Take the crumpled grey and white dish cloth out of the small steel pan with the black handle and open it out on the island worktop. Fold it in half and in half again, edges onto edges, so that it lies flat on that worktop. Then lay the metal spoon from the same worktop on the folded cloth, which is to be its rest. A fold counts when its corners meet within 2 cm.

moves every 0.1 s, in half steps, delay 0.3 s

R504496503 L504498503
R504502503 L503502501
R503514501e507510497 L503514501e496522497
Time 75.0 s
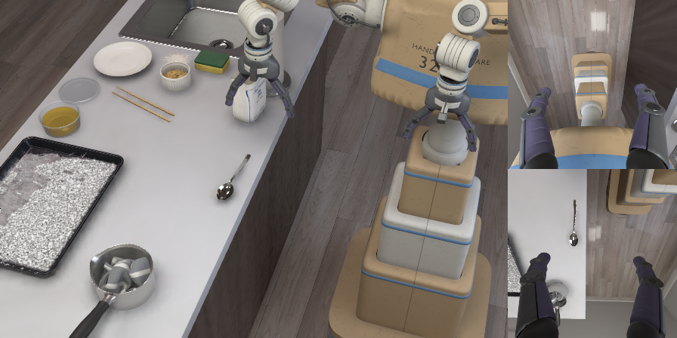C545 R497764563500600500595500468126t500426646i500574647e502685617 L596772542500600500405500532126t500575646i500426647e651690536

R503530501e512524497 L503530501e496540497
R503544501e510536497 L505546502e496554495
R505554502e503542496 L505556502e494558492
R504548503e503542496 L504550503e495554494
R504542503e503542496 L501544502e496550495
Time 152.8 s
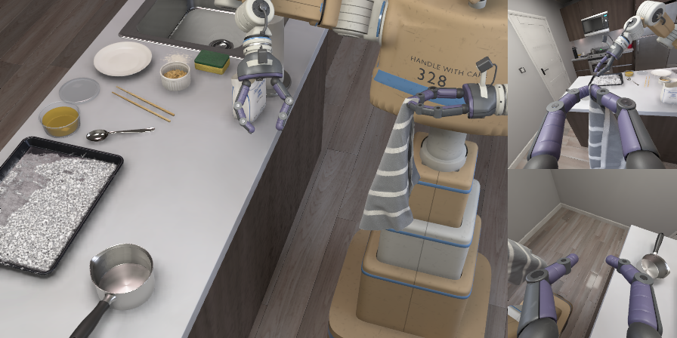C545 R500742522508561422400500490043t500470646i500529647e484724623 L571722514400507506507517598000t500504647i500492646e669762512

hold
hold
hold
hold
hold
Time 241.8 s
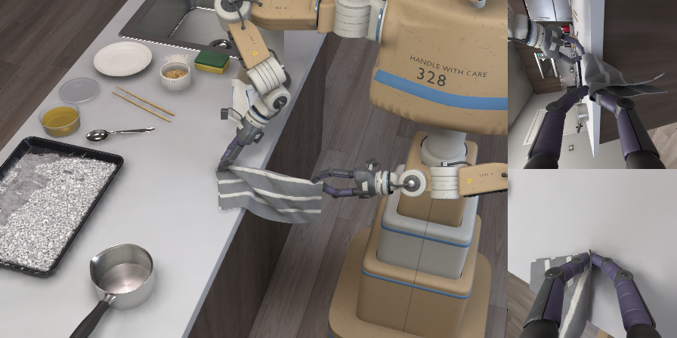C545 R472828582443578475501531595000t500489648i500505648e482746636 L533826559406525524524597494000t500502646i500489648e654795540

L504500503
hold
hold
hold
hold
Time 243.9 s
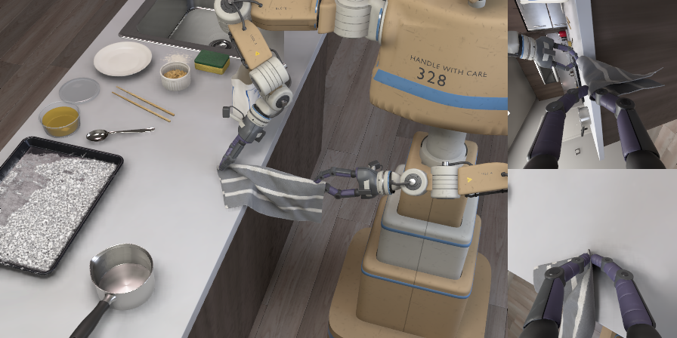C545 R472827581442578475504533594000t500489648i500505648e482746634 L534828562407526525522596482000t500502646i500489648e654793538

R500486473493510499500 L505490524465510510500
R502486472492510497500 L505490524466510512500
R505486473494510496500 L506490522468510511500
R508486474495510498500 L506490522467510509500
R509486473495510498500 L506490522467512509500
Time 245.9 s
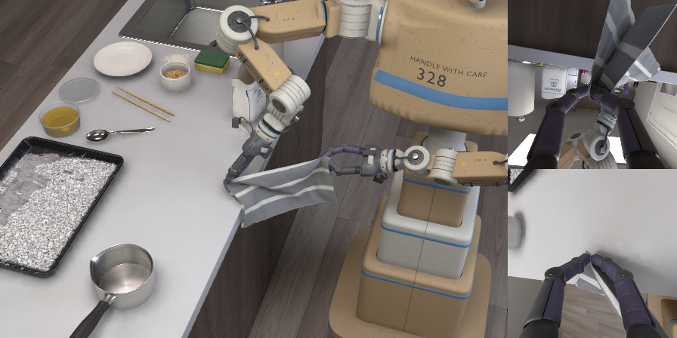C545 R478826566441578477538551577000t500490648i500505648e485739602 L540827583408525531472513405000t500501646i500489648e650788536

R515504504495506498500e506500484 L508502516475508508500e507514510
R511502504497504499500e504500489 L507502510482506504500e503510507
R508500503497504499500e503500492 L506500508488504503500
R505498502e501500497 L504498505493502503500
R505498502 L504498503
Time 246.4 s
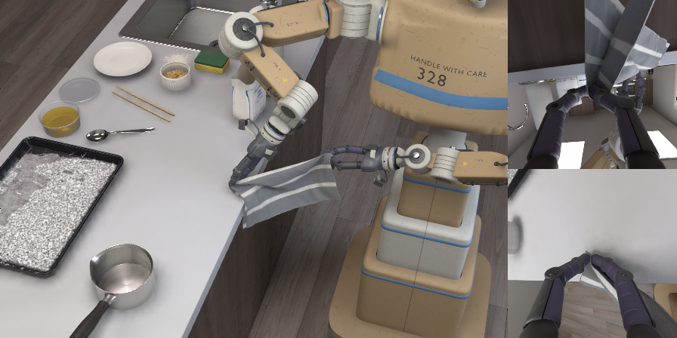C545 R481828567441578477543554573000t500490648i500505648e487738597 L542828587409526532465489407000t500501646i500489648e651790538

hold
Lt500471479i500548463
hold
hold
hold
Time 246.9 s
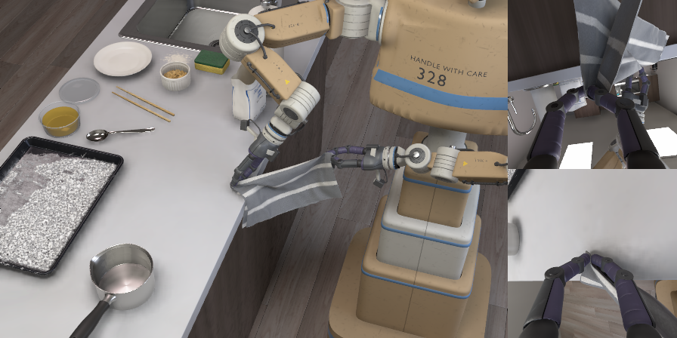C545 R482828567441578477544554571000t500490648i500505648e488738595 L542829588409526532463483409000t500500645i500488648e651791538

hold
hold
hold
hold
hold
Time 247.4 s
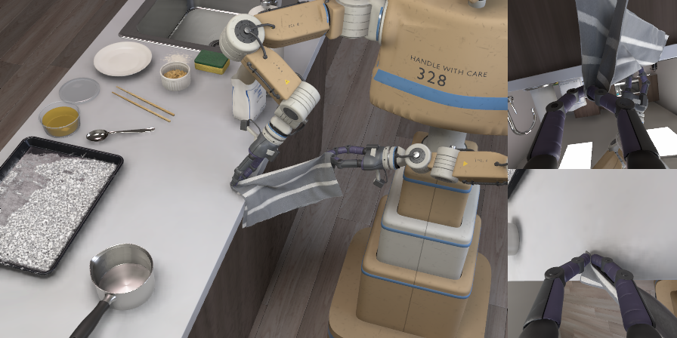C545 R482828567441578477544554571000t500490648i500505648e488738595 L542829588409526532463483409000t500500645i500488649e651791538

hold
hold
hold
hold
hold
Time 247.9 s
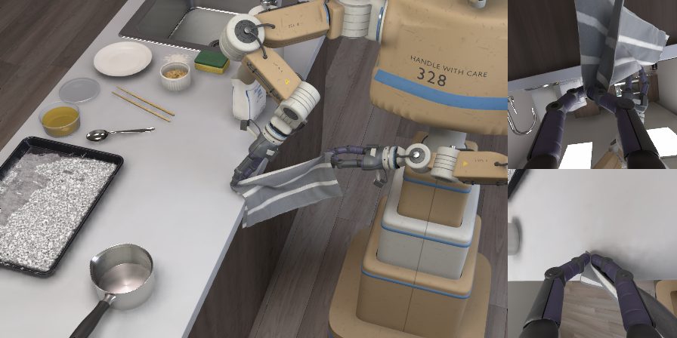C545 R482828567441578477544554571000t500490648i500505648e488738595 L542829588409526532463483409000t500499645i500488649e651791538

hold
hold
hold
hold
hold
hold
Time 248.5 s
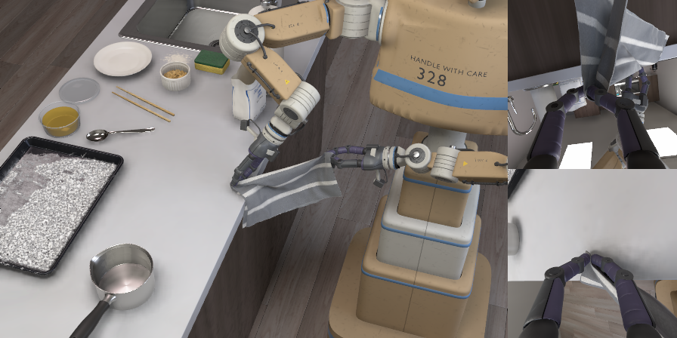C545 R482828567441578477544554571000t500490648i500505648e488738595 L542829588409526532463483409000t500499645i500488649e651791538

hold
hold
hold
hold
hold
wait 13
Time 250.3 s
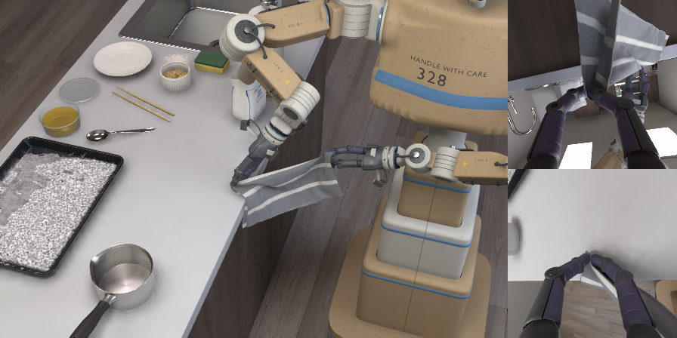C545 R482828567441578477544554571000t500490648i500505648e488738595 L542829588409526532463483409000t500499644i500487649e651791538

hold
Li500549462
hold
hold
hold
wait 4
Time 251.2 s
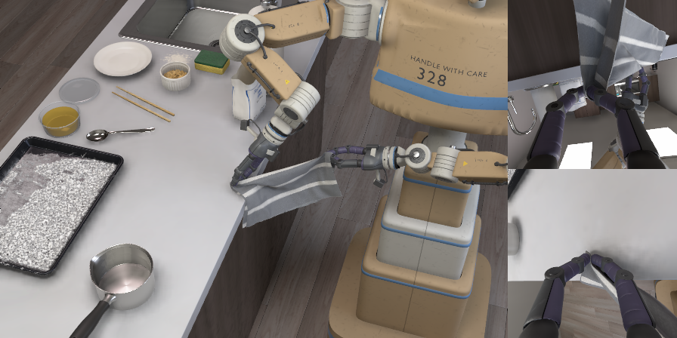C545 R482828567441578477544554571000t500490648i500505648e488738595 L542829588409526532463483409000t500499644i500488649e651791538

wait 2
Lt500473480i500548463
Lt500483488i500538475
Lt500505498i500514491
Lt500520501i500494497
Lt500522502i500490498
Lt500520502i500486500
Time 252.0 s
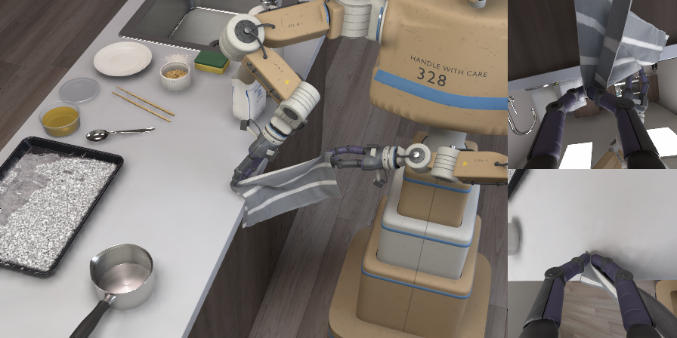C545 R482828567441578477544554571000t500490648i500505648e488738595 L542829588409526532463483409000t500501644i500489648e651791538

Lt500507501i500492501
Lt500500501i500498501
hold
Lt500498500
hold
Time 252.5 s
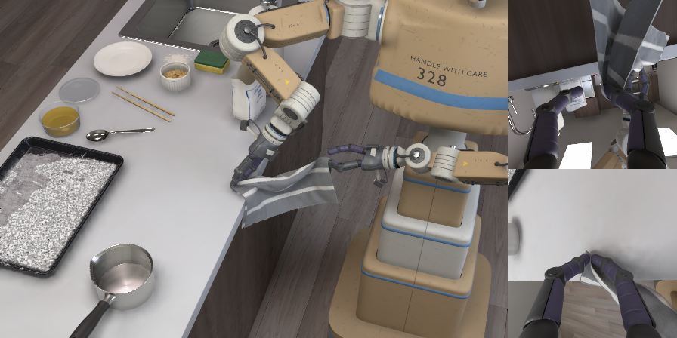C545 R482828567441578477544554571000t500490648i500505648e488738595 L542829588409526532463483409029t500523646i500478646e651791538

hold
hold
hold
L507496501
L514496498
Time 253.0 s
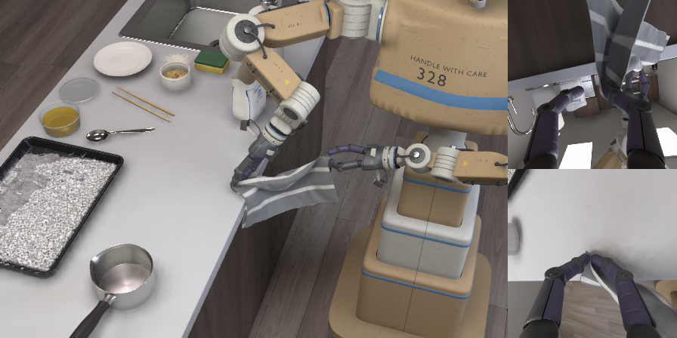C545 R482828567441578477544554571000t500490648i500505648e488738595 L542829588409526532463483409026t500521646i500479647e651791538

L523498493
L535498490
L547498486
L557496484
L562496481
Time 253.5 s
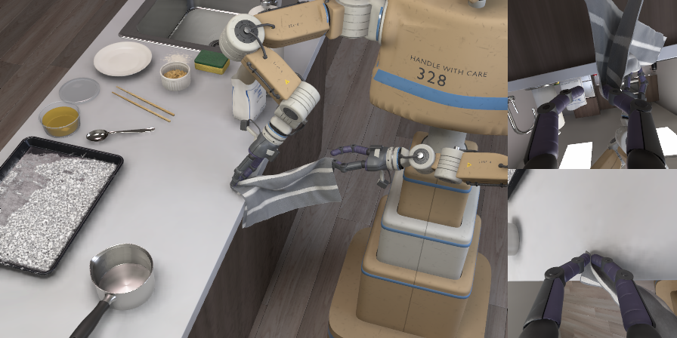C545 R482828567441578477544554571000t500490648i500505648e488738595 L545829587409526532463483409026t500521646i500479647e653791536

L559496480
L554498483
L540498487
L528498493e517492485
L514498498
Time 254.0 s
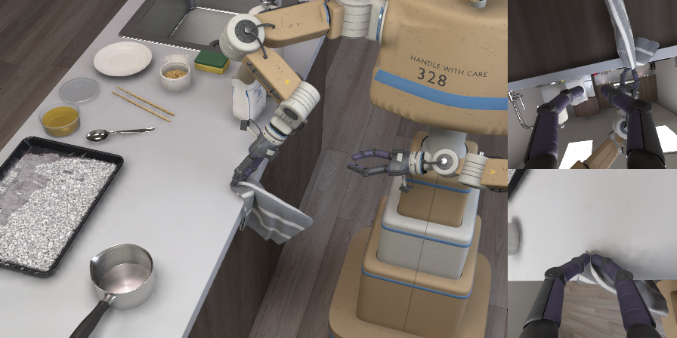C545 R482828567441578477544554571000t500490648i500505648e488738595 L560829582409526532463483409026t500521646i500479647e667791528

L506498499
hold
hold
hold
hold
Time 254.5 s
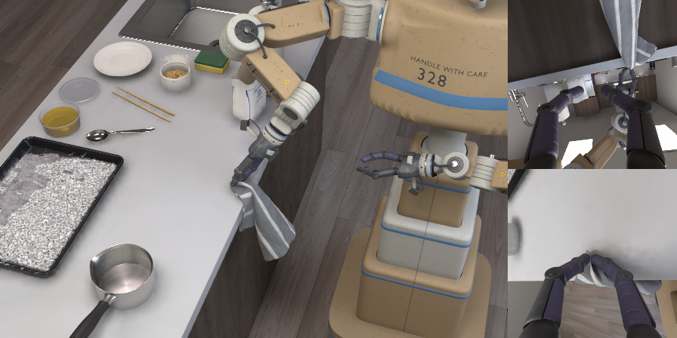C545 R482828567441578477544554571000t500490648i500505648e488738596 L564829580409526532463483409026t500521646i500479647e670790526

L503498501
L503500501
hold
hold
hold
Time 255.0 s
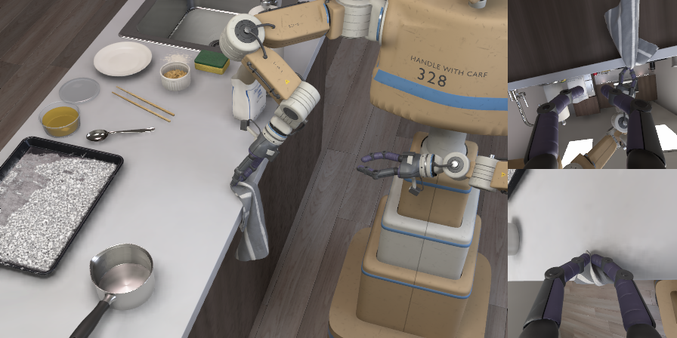C545 R482828567441578477544554571000t500490648i500505648e488738596 L564829580409526532463483409026t500521646i500479647e670790526

hold
hold
hold
hold
hold
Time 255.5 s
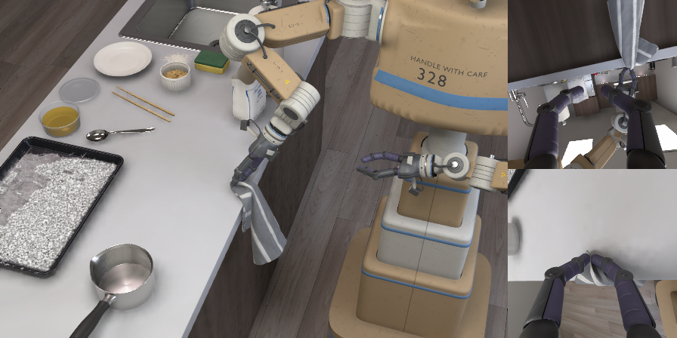C545 R482828567441578477544554571000t500490648i500505648e488738596 L564829580409526532463483409026t500521646i500479647e670790526

hold
hold
hold
hold
hold
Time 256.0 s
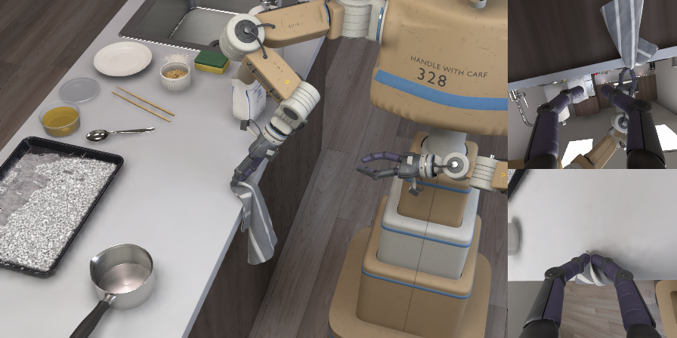C545 R482828567441578477544554571000t500490648i500505648e488738596 L564829580409526532463483409026t500521646i500479647e670790526

hold
hold
hold
hold
hold
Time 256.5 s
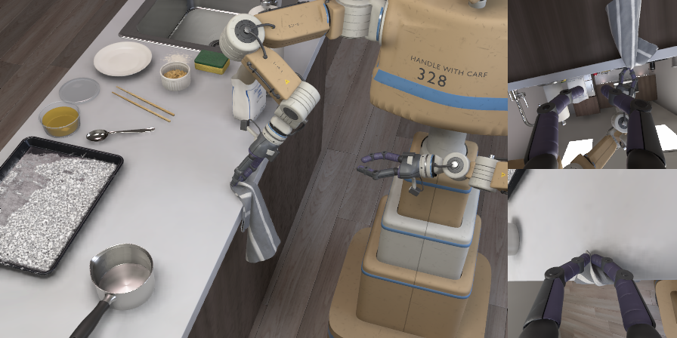C545 R482828567441578477544554571000t500490648i500505648e488738596 L564829580409526532463483409026t500521646i500479647e670790526

hold
hold
hold
hold
hold
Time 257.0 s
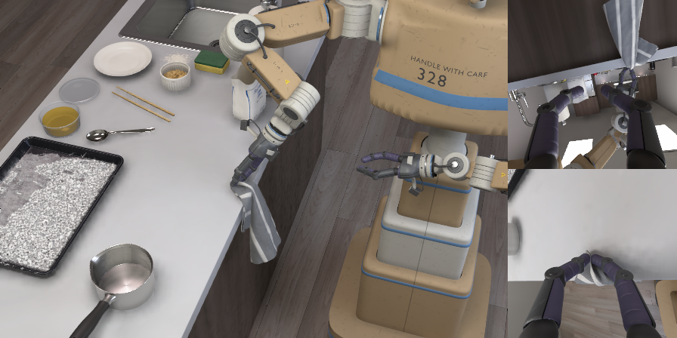C545 R482828567441578477544554571000t500490648i500505648e488738596 L564829580409526532463483409026t500521646i500479647e670790526

hold
hold
hold
hold
hold
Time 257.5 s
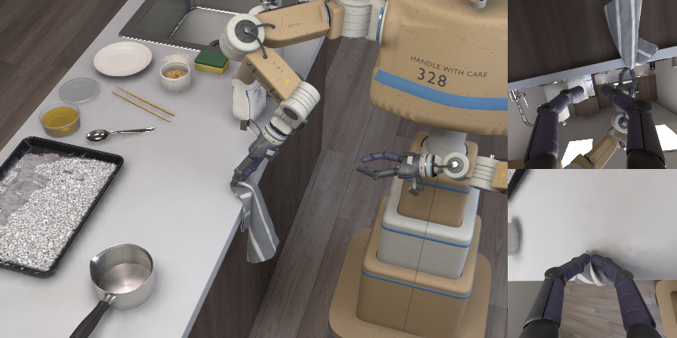C545 R482828567441578477544554571000t500490648i500505648e488738596 L564829580409526532463483409026t500521646i500479647e670790526

hold
hold
hold
hold
hold
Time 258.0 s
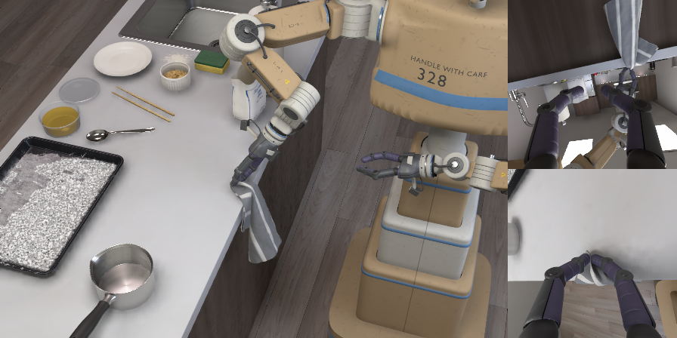C545 R482828567441578477544554571000t500490648i500505648e488738596 L564829580409526532463483409026t500521646i500479647e670790526

hold
hold
hold
hold
hold
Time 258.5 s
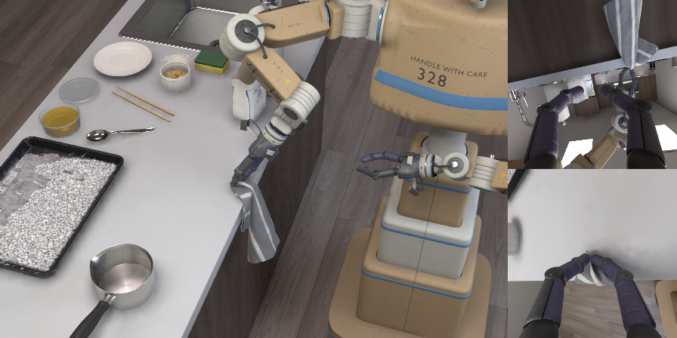C545 R482828567441578477544554571000t500490648i500505648e488738596 L564829580409526532463483409026t500521646i500479647e670790526

hold
hold
hold
hold
hold
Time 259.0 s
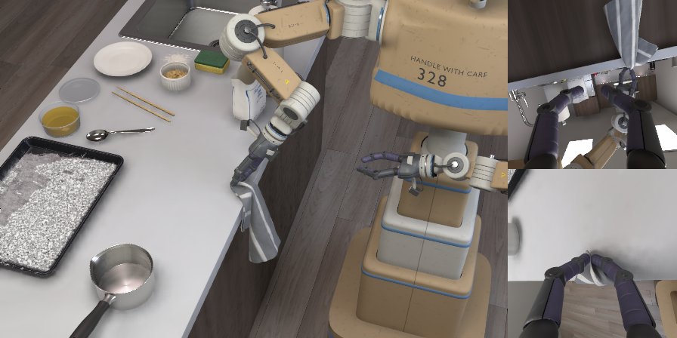C545 R482828567441578477544554571000t500490648i500505648e488738596 L564829580409526532463483409026t500521646i500479647e670790526

hold
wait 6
R504494498501494502500 L503494496504500500500t500507500i500493500
R505490496503488501500 L504492489512498501500
R505486493506480504500 L506490480521498503500
R504484489509472505500 L507488472529498506500
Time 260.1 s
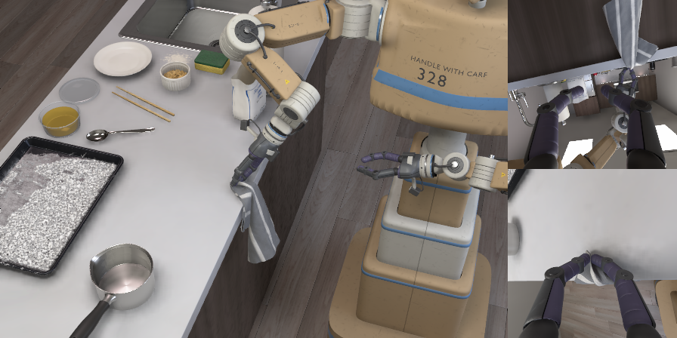C545 R482828567441578477544554571000t500490648i500505648e487738596 L564829580409526532463483409026t500522646i500479647e670790526

R504482485511466504500 L509486467535498508500
R504480485511464504500t500523488i500471482 L508484465537498507500
R505478487511462504500t500526486i500467479 L508484465537498507500
R506480486512462506500i500468480 L508484465537496507500
R506480484512462506500t500523488i500471482 L510484464538496506500
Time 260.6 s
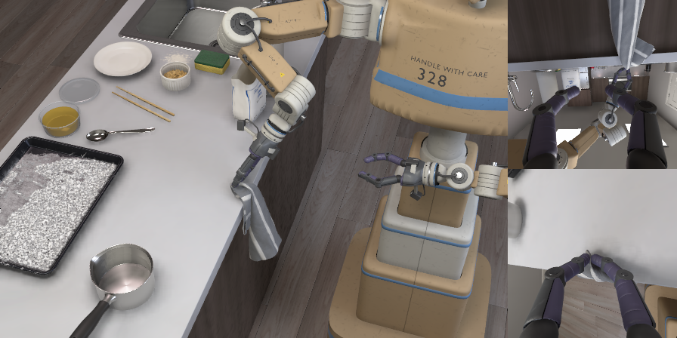C545 R482826564445578471528550582000t500489648i500505648e485737603 L565827575408516535465501406039t500528646i500472647e675791526

R506480484512462506500t500522489i500472484 L510484464537496507500
R503478483511462504500i500473484e494518565 L508484465537498509500
R506476484512462506500e498520552 L508484465537498509500
R509472482511464508500e500508527 L507484468538496506500
R517464476510464511500e502492504 L508484465538496506500
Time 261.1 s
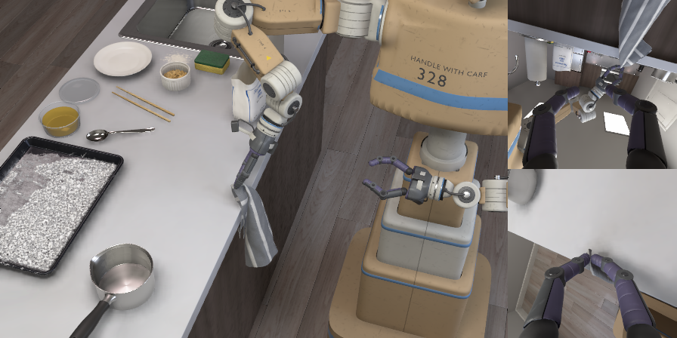C545 R483822559452579462497542591000t500490648i500505648e482738617 L566823565406500535466530411040t500528646i500472647e680795528

R529450468506464513500 L510484464538496506500
R536440465503464516500 L510484464537496507500
R540436463502466519500e507460454 L509484467537496507500
R543434460503466521500e511450448 L507484468537496509500
R541434460503468521500e516442450 L506484466537496509500
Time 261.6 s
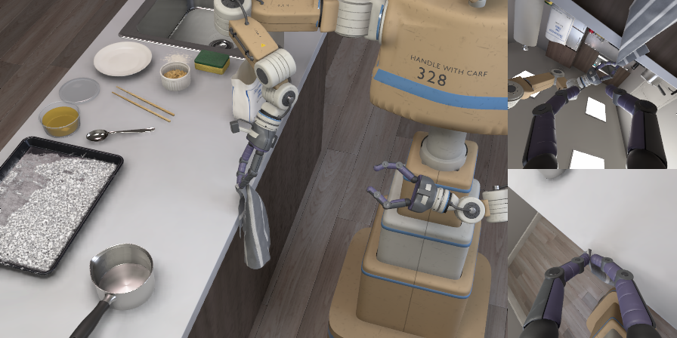C545 R487812552460579454462532587000t500490648i500505648e482737621 L568818555406482529466558426040t500528646i500472647e684800534

R541432460503466521500e519444460 L508484465538498506500
R542432462503466521500e520444468 L509484467538498506500
R544432461502466519500e526440472 L507484468537496507500
R545430460502470519500e527436474 L507482468537496509500
R546426462502474517500e533438475 L506482466538496506500
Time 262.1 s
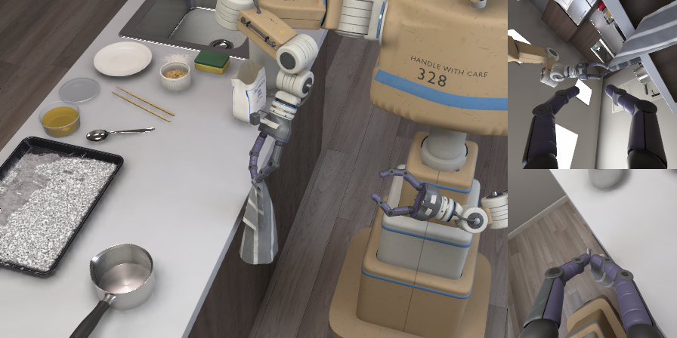C545 R496796542462574444433520572000t500490648i500504648e486723610 L569814546407468518463578448040t500528646i500472647e685805540

R550420465498480514500e546428476 L509482467538496506500
R553412468494486512500e559418479 L509482467537496507500
R558408472494492510500e567414483 L508482470535496508500
R559406474492496511500e574418487 L507484472532498507500
R558404472492496511500e572430492 L506488480526498503500
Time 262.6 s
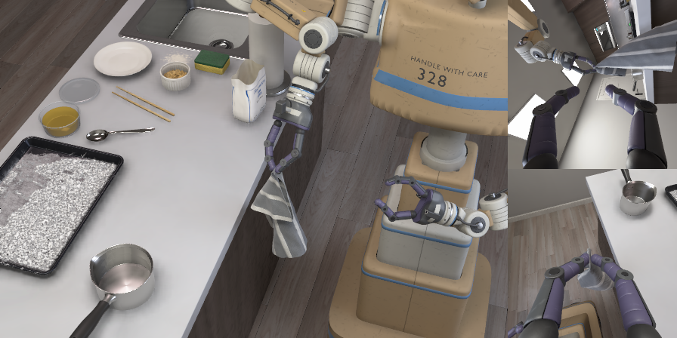C545 R508777531465568436417508554000t500490648i500504648e497704604 L570810536409459503460588476040t500528646i500472647e685808546

R560404471492496511500e565444498 L505490487517498503500
R560404471492496511500e564452498
R558406472491496509500e560460500 L502496499
R558406472491496509500e558464501
R552412475493496508500e554470501
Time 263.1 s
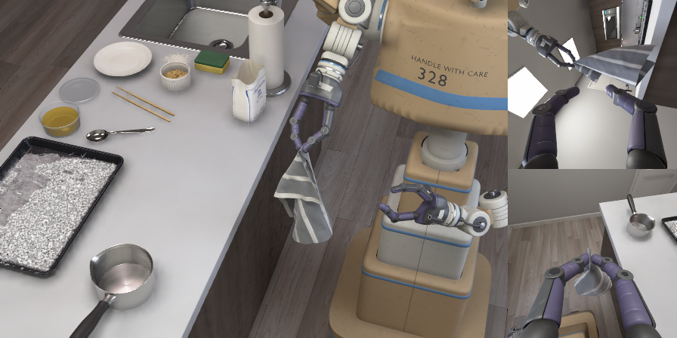C545 R522754524462561430414504550000t500490648i500504648e515686602 L572808530410456492456590495040t500528646i500472647e685810549

R540434481495496507500
R528454489
R513478496497498504500t500525487i500469481 L501498502502500499500
R504490500t500528485i500465477
Rt500527485i500466478
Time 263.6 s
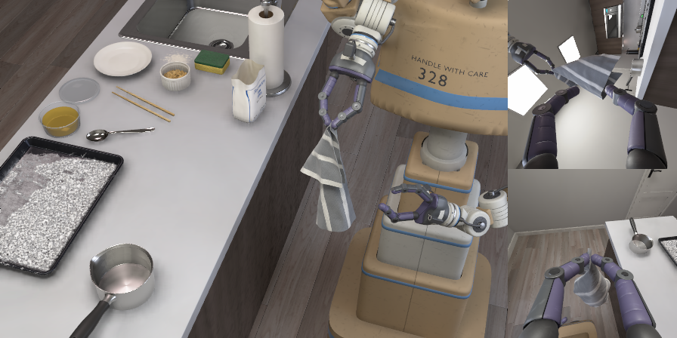C545 R534734518460554426412501548000t500490648i500504648e525680603 L572808530411456492456590495040t500528646i500472647e685810550

Rt500521489i500473484
hold
hold
R502498504
R500500504 L501496502
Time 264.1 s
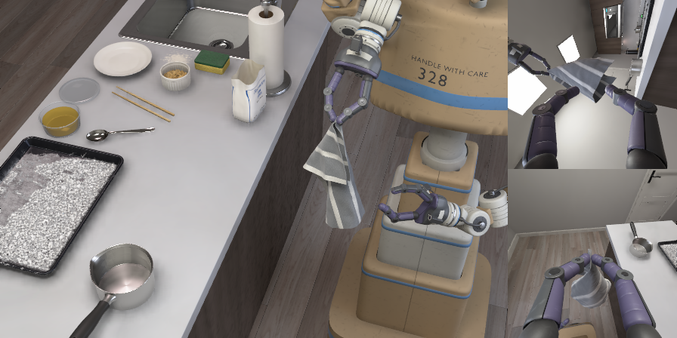C545 R535732517460553425412500547000t500490648i500504648e527679603 L571808530410456491457590496040t500528646i500472647e685810550

hold
hold
hold
hold
hold
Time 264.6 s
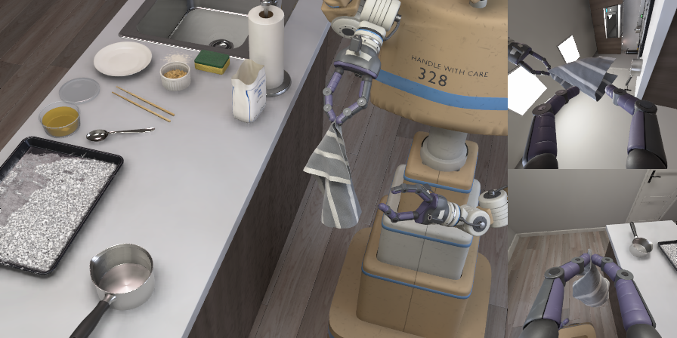C545 R535732517460553425412500547000t500490648i500504648e527679603 L571808530410456491457590496040t500528646i500472647e685810550

hold
hold
hold
hold
hold
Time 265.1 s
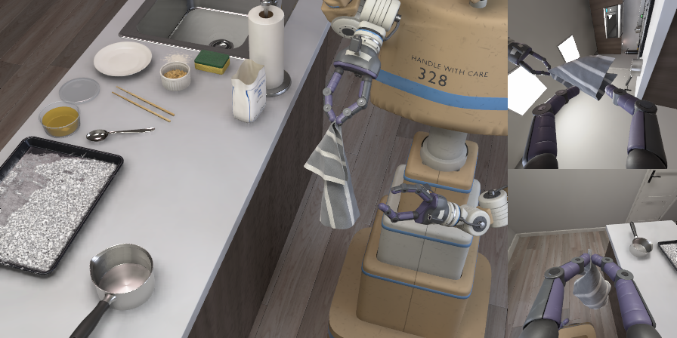C545 R535732517460553425412500547000t500490648i500504648e527679603 L571808530410456491457590496040t500528646i500472647e685810550

hold
hold
hold
hold
hold
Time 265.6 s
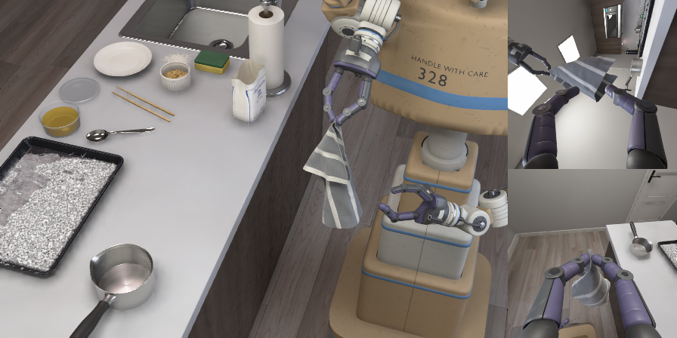C545 R535732517460553425412500547000t500490648i500504648e527679603 L571808530410456491457590496040t500528646i500472647e685810550

hold
hold
hold
hold
hold
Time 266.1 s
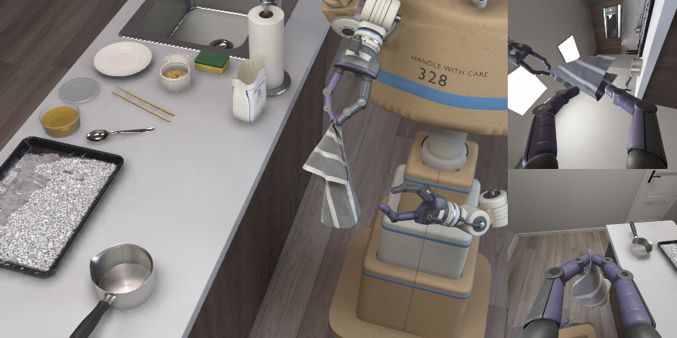C545 R535732517460553425412500547000t500490648i500504648e527679603 L571808530410456491457590496040t500528646i500472647e685810550

hold
hold
hold
hold
R501496502500498500500 L502492486500504500500
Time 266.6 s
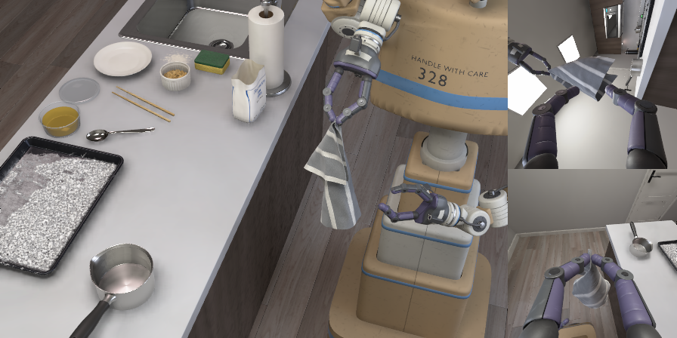C545 R535732517460553425412500547000t500490648i500504648e527679603 L571808530410456491457590496040t500528646i500472647e685810550

R501496502500492500500 L502486468500510500500
R501498502500486500500 L500480440498516501500
R499498503500478500500 L501476424498522501500
R497496504500470500500 L501476428500520500500
R497496504500464500500 L501482451502514499500
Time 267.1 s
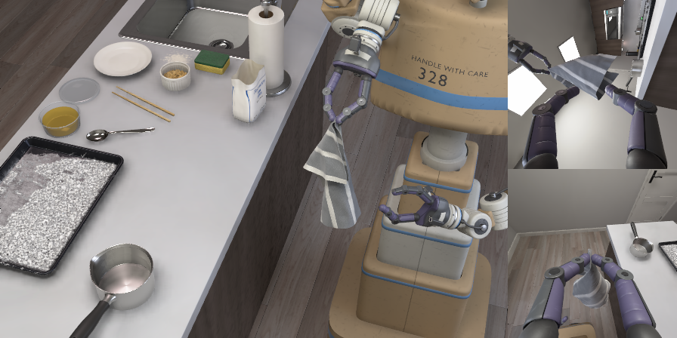C545 R535732517462553424410500544000t500490648i500504648e523680605 L572806525410456495456590498040t500528646i500472647e684807545

R498496505500462500500e414558528 L500488478500508500500
R498494505500460500500
R497496504500460500500
R499496503500462500500
R499494503500468500500i500473485
